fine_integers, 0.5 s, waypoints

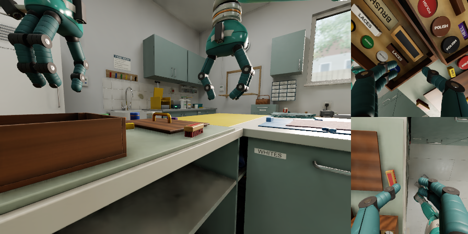R 480 -167 973, 1 1 -100, -72 -69 -2, 37, tips 0 -28 146, 12 26 146, -12 26 146. L 452 151 988, 0 0 -100, 100 -7 0, 52, tips 0 35 146, 12 -34 147, -12 -34 147. Base. Camera 183 -13 944, 99 -14 -9, -14 -99 0
48044,-16695,97346,-28786,12236,-98,3664,0,-2756,14572,1152,2640,14641,-1152,2596,14618,45234,15093,98822,-22977,-21388,45,5158,0,3489,14557,1152,-3384,14681,-1152,-3375,14689,0,0,0

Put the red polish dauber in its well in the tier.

51262,-11116,93804,-29162,10858,-223,3645,0,-2741,14568,1152,2567,14631,-1152,2605,14612,45274,15136,98793,-22980,-21391,55,5154,0,3472,14550,1152,-3393,14674,-1152,-3383,14682,-3,13,2
